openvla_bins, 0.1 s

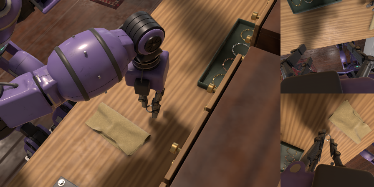R 28 21 888, 9 58 81, -97 -15 21, 21. L 83 -312 909, 7 58 81, -53 72 -46, 128. Camera 1670, -7 -57 -82

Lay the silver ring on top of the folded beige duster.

112 135 127 128 128 128 40 128 128 128 128 128 128 255
